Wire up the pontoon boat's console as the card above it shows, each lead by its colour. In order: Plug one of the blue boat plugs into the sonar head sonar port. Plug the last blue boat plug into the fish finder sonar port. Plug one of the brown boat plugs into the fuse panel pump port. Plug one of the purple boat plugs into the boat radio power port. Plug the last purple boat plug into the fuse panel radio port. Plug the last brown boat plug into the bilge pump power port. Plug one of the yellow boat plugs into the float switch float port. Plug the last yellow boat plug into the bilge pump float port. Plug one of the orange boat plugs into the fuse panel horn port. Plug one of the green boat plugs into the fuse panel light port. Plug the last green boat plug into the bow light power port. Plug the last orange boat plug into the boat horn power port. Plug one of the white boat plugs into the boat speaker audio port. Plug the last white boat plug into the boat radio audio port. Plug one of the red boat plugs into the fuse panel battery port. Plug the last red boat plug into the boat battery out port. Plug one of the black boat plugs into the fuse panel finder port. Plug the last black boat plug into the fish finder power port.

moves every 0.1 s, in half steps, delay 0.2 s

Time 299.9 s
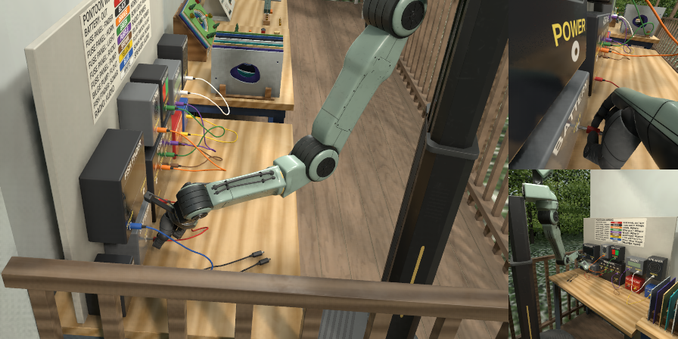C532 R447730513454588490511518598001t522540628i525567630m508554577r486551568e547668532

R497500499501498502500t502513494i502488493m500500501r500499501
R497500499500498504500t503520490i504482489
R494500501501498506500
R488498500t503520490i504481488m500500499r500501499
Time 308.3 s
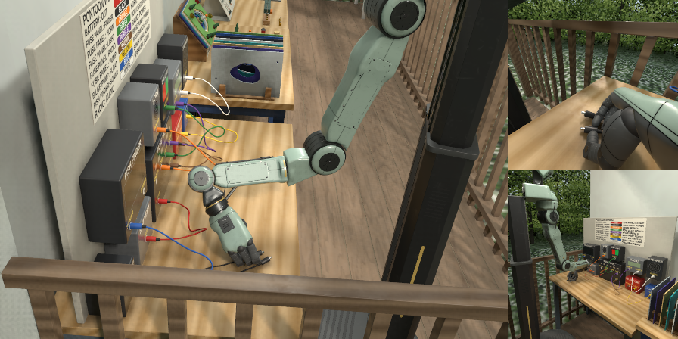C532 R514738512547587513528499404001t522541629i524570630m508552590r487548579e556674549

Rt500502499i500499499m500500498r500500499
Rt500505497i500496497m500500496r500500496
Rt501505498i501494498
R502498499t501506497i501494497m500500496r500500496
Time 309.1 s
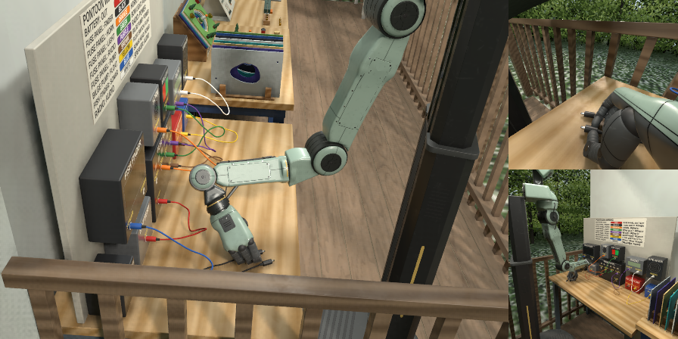C532 R514738512546588513528500404000t523542628i525568630m508552584r487549574e558674549

R483418494486546496500
R475406489485554495500t501508496i502492495m500500497r500501497
R473400485485558497500m500501497r500501497
R474398483485560502500
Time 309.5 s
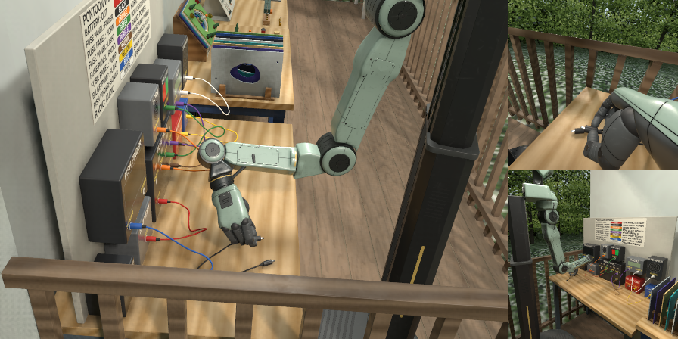C532 R511720510546588492497492400000t522542629i524568631m508552579r487550571e565676552

R476396482484560504500m500501498r500501498
R477398481485560506500
R477402481486560508500
R475404480487560510500
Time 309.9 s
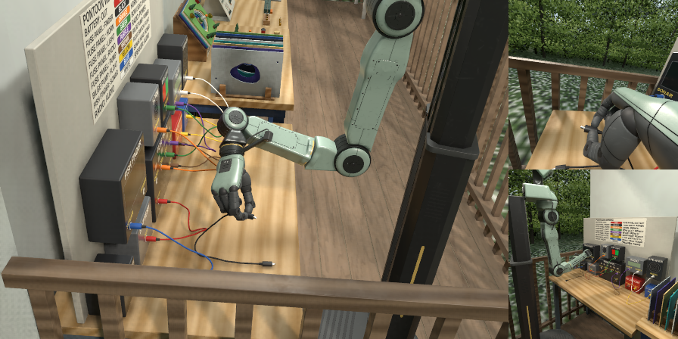C532 R505697505534587463454481413000t523542629i525568631m508554576r487551568e576678554

R476402482487560510500
R477404483490560510500
R475414484496554505500
R472426484500548496500
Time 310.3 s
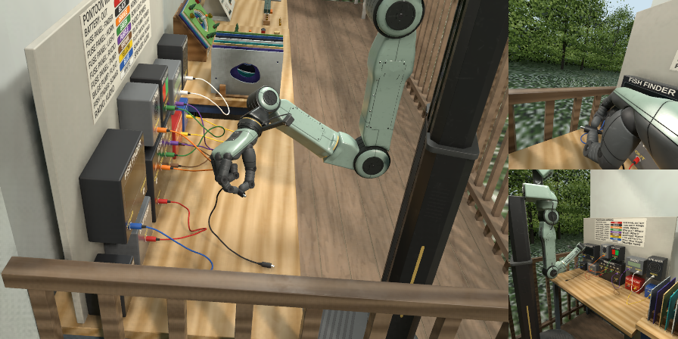C532 R498676501507584446423470444000t523542629i525568631m508554576r487551567e589678554

R473446485506540483500
R479464487514530471500
R479466487518524471500
R477456483520522479500
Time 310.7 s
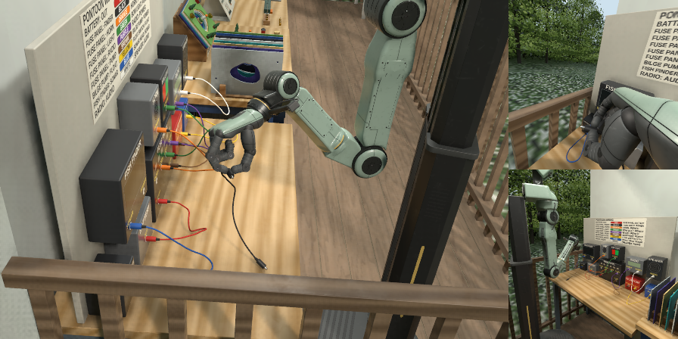C532 R492662498496586449406479472000t523542629i525568631m508554576r487551567e586678554

R474446483521520488500
R477448481523518496500
R486460483528516509500
R491468484530516520500
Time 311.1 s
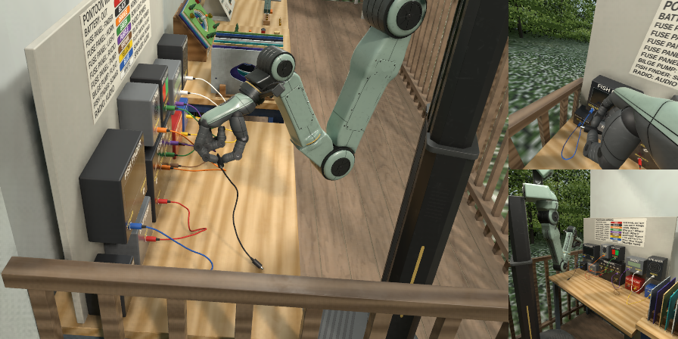C532 R487652495500593463401495488000t523542629i525568631m508554576r487551567e561675544

R499466487529516523500
R505456488527516524500
R507450489526518525500
R514448488521520525500
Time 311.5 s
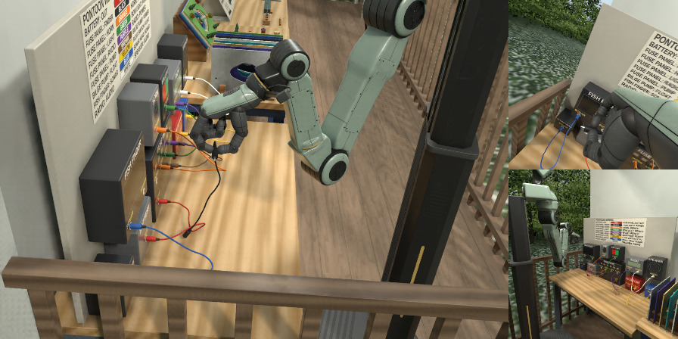C532 R485644492483597484401483499000t523542629i525568631m508554576r487551567e554671532

R524448486512524530500
R532446484502526536500
R540454486491526540500
R546468488481526543500
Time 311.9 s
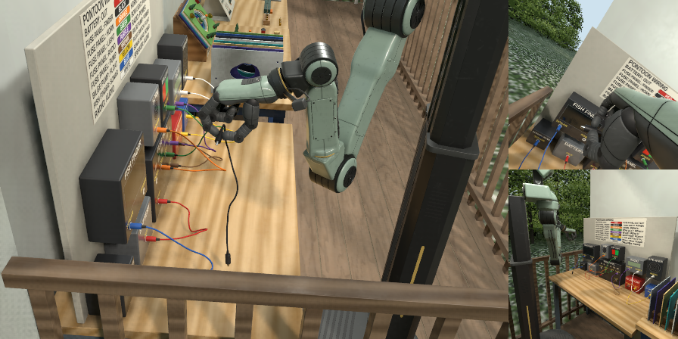C532 R488632490462592499408462513000t523542629i525568631m508554576r487551567e558669520

R552480491471528542500
R559488494465532536500
R554510506479540528500
R547534522498548517500
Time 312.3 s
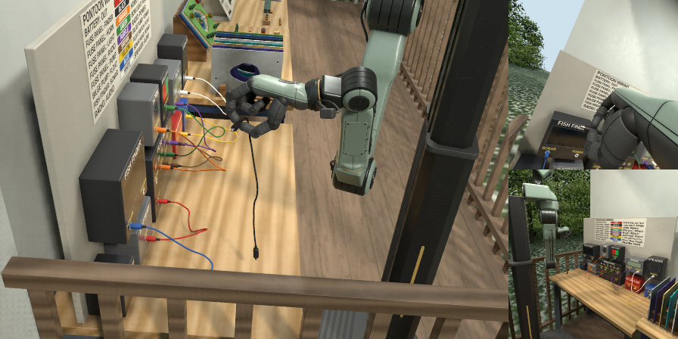C532 R498624488435576495430442541000t523542629i525568631m508554576r487551567e572673523

R516550537510554510500
R476558551514558508500
R452568562516560507500
R447574565518556508500
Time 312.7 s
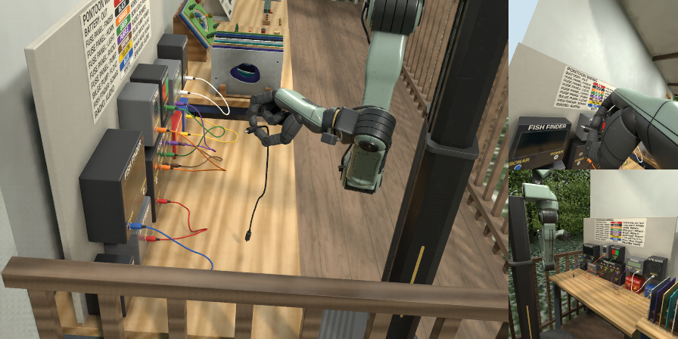C532 R505631495427565520459435564000t523542629i525568631m508554576r487551567e578674527

R448578562521548509500
R447584560527538510500
R447588560519526505500
R447588560502516499500
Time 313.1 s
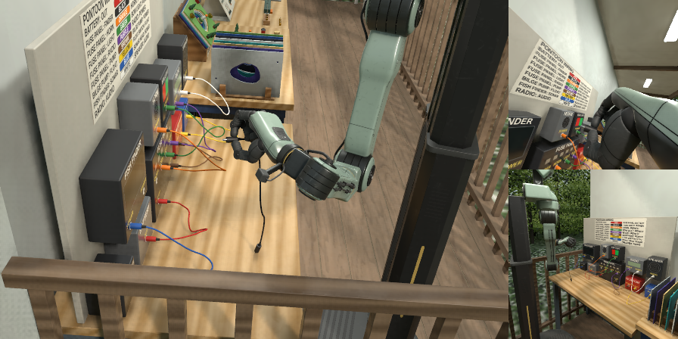C532 R495645509437556553489425565000t523542629i525568631m508554576r487551567e573675530

R450590561493512495500
R453594559490512494500
R452596557491512496500
R452592557494510497500
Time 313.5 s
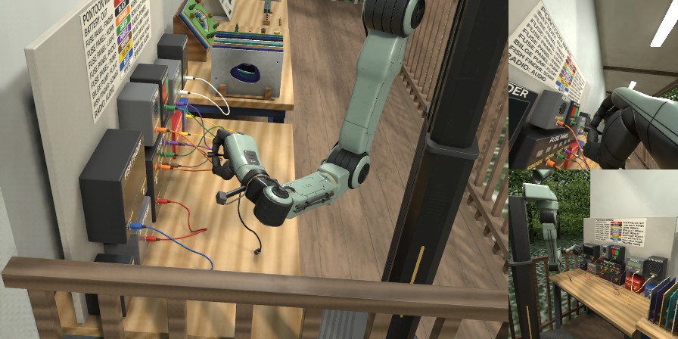C532 R482667525447552567501421561000t523542629i525568631m508554576r487551567e570675535

R450592558496506498500
R449590559
R443588562
R436586562
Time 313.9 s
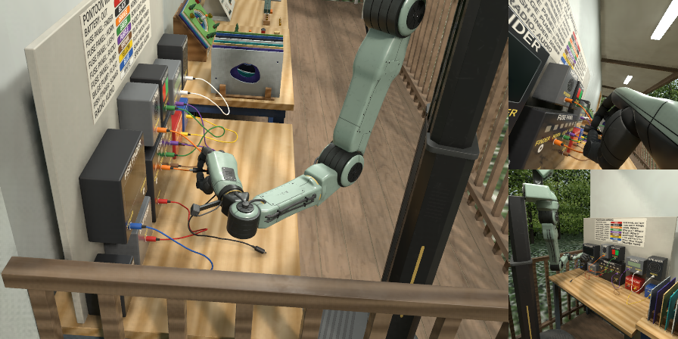C532 R471688539452554570505423563000t523542629i525568631m508554576r487551567e566675537

R438574556
R443552546
R460530530
R477512513
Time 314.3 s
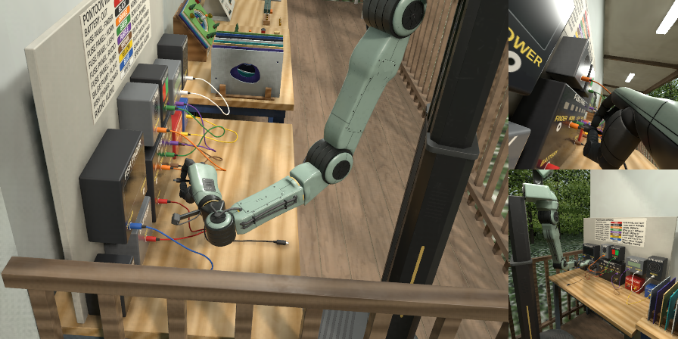C532 R460704551453554570505422563000t523542629i525568631m508554576r487551567e558673537

R492504502
R497500499497500499500
hold
hold
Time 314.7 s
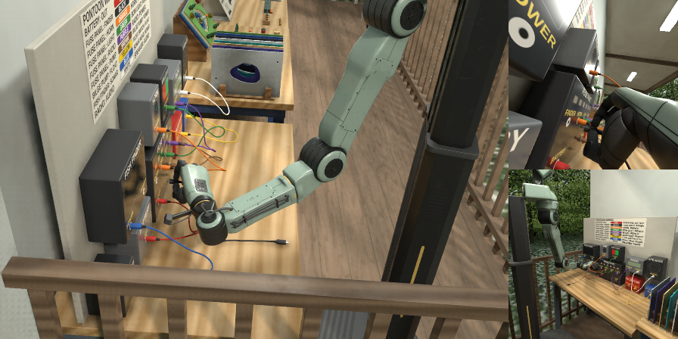C532 R454709555452554569504423564000t523542629i525568631m508554576r487551567e554672537

R499500498
R493498495499502498500
R483496491501506497500
R480496493500510496500
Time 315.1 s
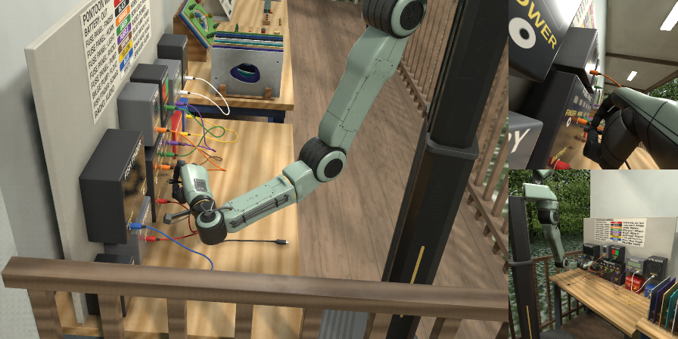C532 R453709555453555569504424564000t523542629i525568631m508554576r487551567e554672537

R479498496500510496500
R485498497
R488498500
R492500502
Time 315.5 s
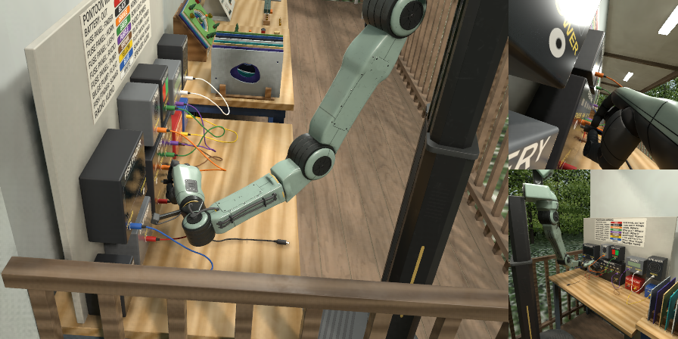C532 R449708554459556572506423564000t523542629i525568631m508554576r487551567e545668532

R493500499
R493500499
R493498499499500498500
R492498502
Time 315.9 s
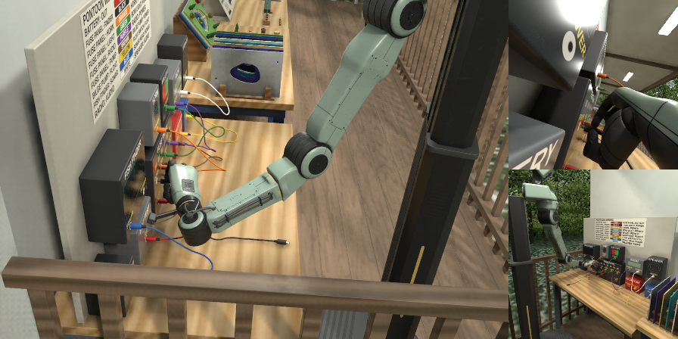C532 R447708554459556572506423564000t523542629i525568631m508554576r487551567e543666531

R491500500
R493500499
hold
hold
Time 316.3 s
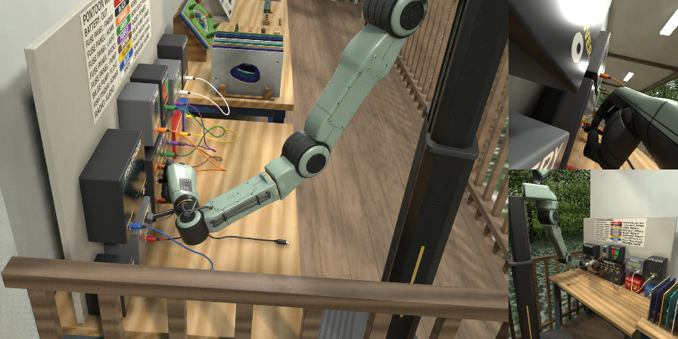C532 R446708554460557572506423564000t522542628i525568631m508554576r487551567e541665531

hold
hold
hold
R497500499499498503500t502513494i502486491m500500501r500500501
R497500499500496504500t503518491i503481488
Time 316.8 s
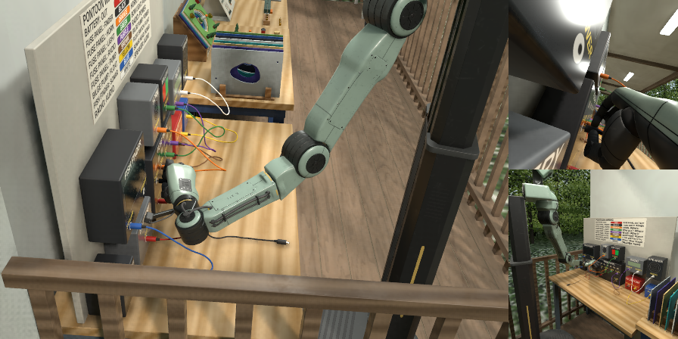C532 R446708554459557572506423564000t522542628i525568631m508554576r487551567e541665531

R496500500500498504500t504519490
R491500500500498504500t504520490i505480487m500500499
R486500499r500500499
R481500499
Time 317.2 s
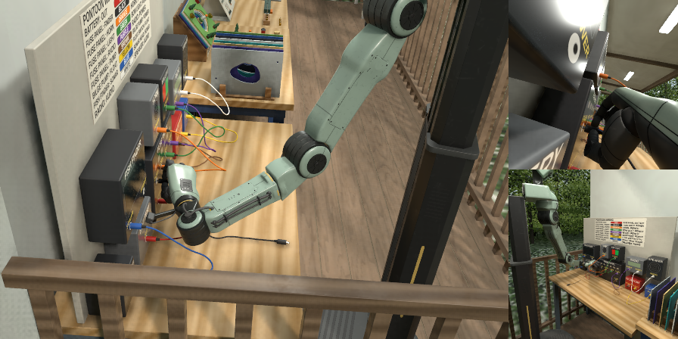C532 R446708554457556571507424564000t522543628i525569631m508554577r486551568e542666531

R479498500
R479498500
hold
Rt505520489i505480487
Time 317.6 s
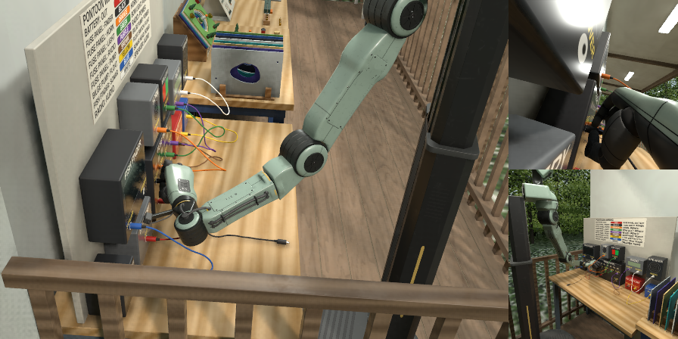C532 R444708554456555571507423564000t521543628i524569631m508554576r487551567e540664531

hold
hold
R495498499
R499496498t504515493i503485491
R502496499t501505497i501494497
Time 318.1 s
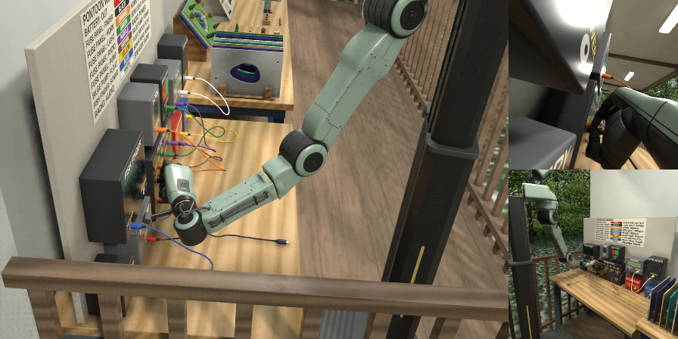C532 R444708554456555571507423564000t520543628i524569631m508554576r487551567e539664530

Rt500500499i500501500
Rt500499500
Rt500499500i500502500
Rt500499500
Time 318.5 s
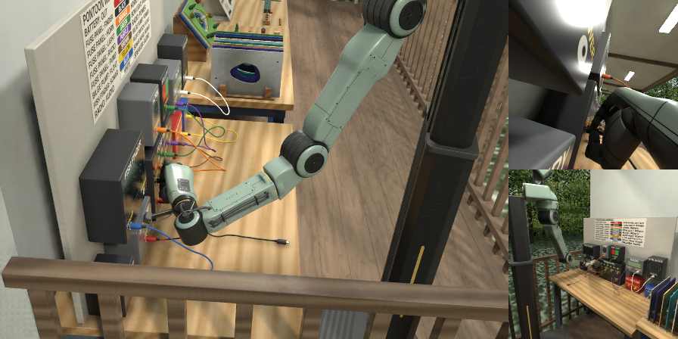C532 R444708554456555571507424564000t520542628i524569631m508554576r487551567e540665531

Rt500497500i499503500
Rt501492501i499507499m500499504r500499504
Rt502492500i499507499m500499507r500497507
Rt502496500m500500507r500497508
R503500498t502500500m500500507r500499507
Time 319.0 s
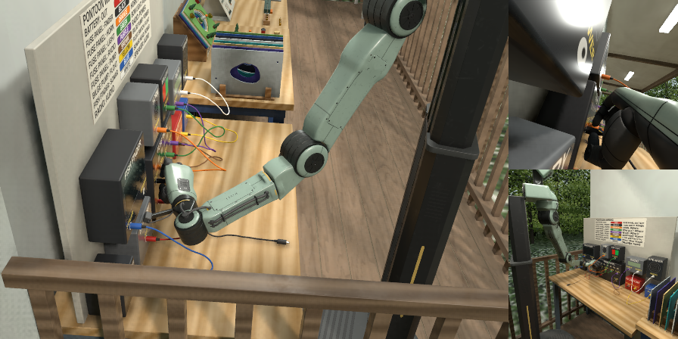C532 R444707554456555571507424564008t520536629i524574631m508553578r487551569e540665531

R522494490m500500507r500500506
R542486481
R545484479496494500500
R539486480490488499500m500500502
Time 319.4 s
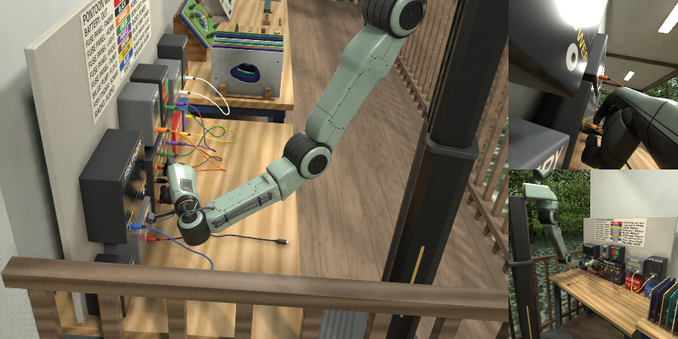C532 R447707552456555571507424564011t522535629i523578631m508552587r487548578e543666531

R536486482488484500500
R533484481486480499500
R529482481485478497500
R526480481482476497500
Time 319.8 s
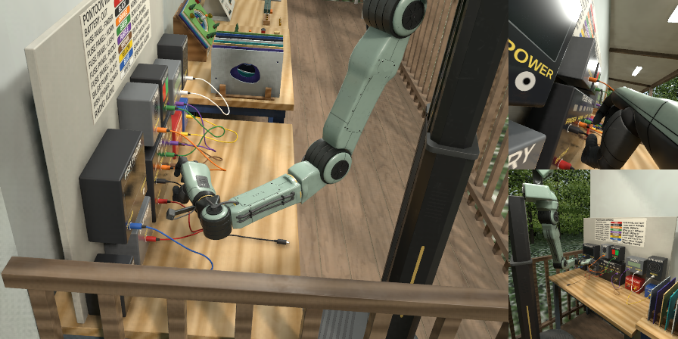C532 R455704548451560563501428570011t522535629i523578631m508552589r487548579e557673536

R525478479479474496500
R525474472478470494500
R525472467477468492500
R526472460473464490500
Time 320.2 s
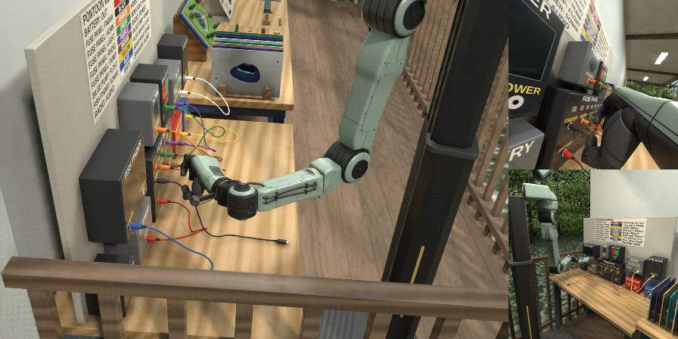C532 R461699541442571540482441579011t522535629i523578631m508552590r487548579e572677545

R530474451470458487500
R533486444470456485500
R534500442471458482500
R532512443472458479500
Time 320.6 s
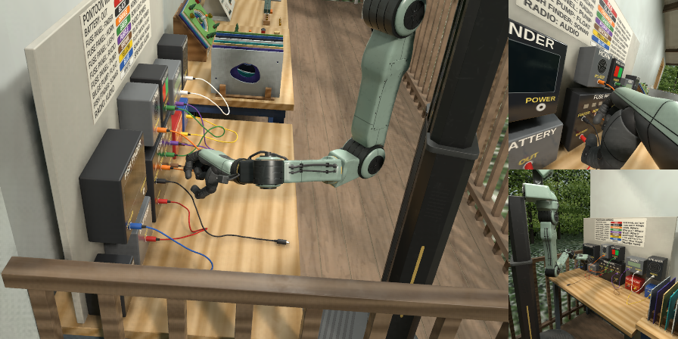C532 R468694530443582506454462580011t522535629i523578631m508552590r487548579e584678553

R528522445474456478500
R523528448475456477500
R522528453477458476500
R523522475485456481500
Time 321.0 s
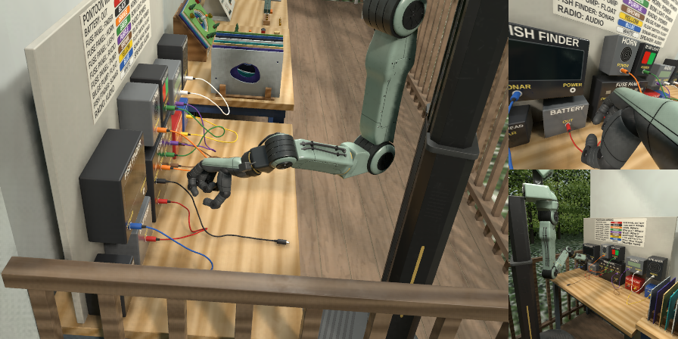C532 R475697515460587472425486565011t522535629i523578631m508552590r487548579e592678559

R525514504493454492500
R526508517499454498500
R525506520500454500500
R523506517500456500500
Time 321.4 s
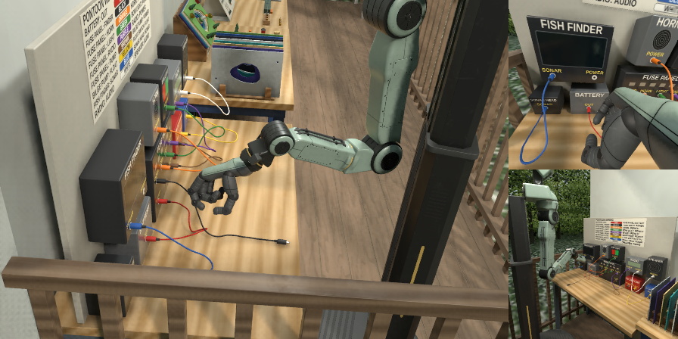C532 R481701510481588456408500540011t522535629i523578631m508552590r487548579e597678559

R523508517500456500500
R525508516500454500500
R528508516500450500500
R529510518502446499500
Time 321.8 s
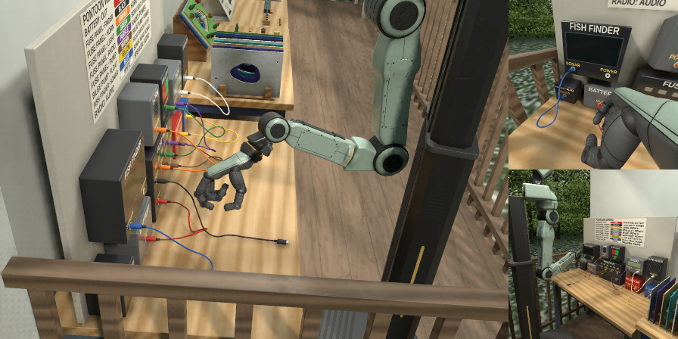C532 R488702514499588452400499501011t522535629i523578631m508552590r487548579e602677557

R529512518501444497500
R530512517501444497500
R530514517502442499500
R530514515501442497500
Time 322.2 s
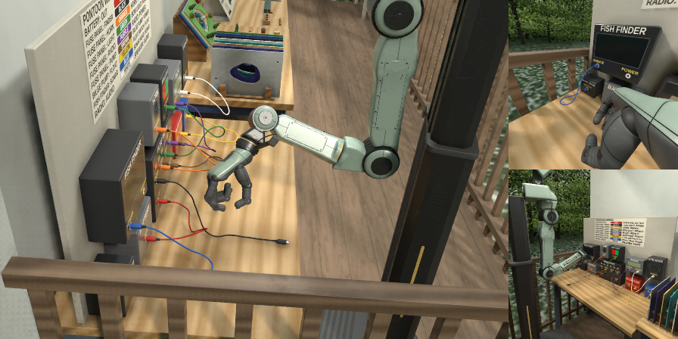C532 R495704518518588456408499461011t522535629i523578631m508552590r487548579e596678554

R528516516501444497500
R526520517501442497500
R527522515502442499500
R529522515503444501500
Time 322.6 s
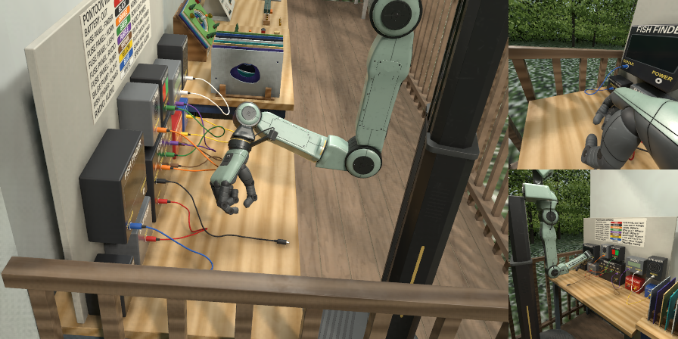C532 R503707522534588467433498426011t522535629i523578631m508552590r487548579e585678554

R541534520502452503500
R557556527503468505500
R557566527503480501500
R539562519501486495500
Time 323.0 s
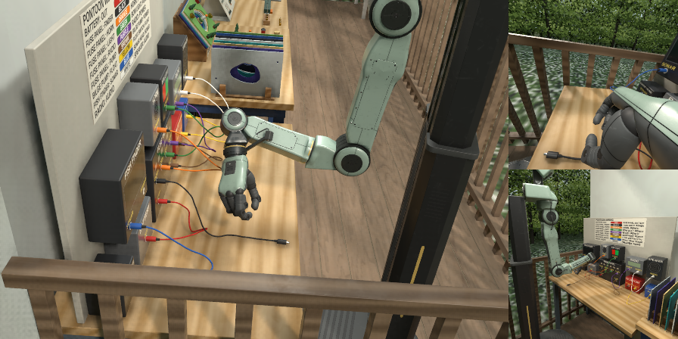C532 R511715527541589483466498406011t522535629i523578631m508552590r487548579e577678555

R518548511501490493500
R507528505501494495500
R504510502
hold
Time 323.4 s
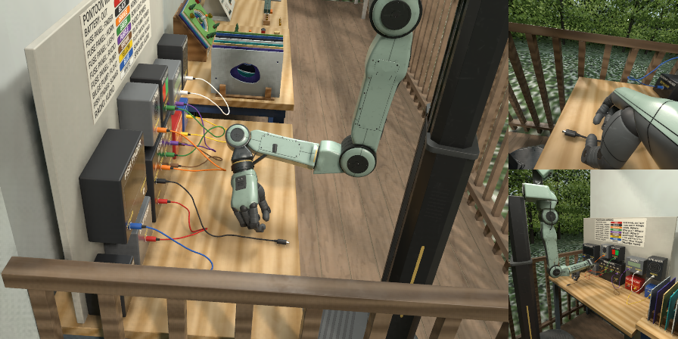C532 R519727531545588487475499403011t522535629i523578631m508552590r487548579e581678555

hold
hold
hold
R520514491500492500500
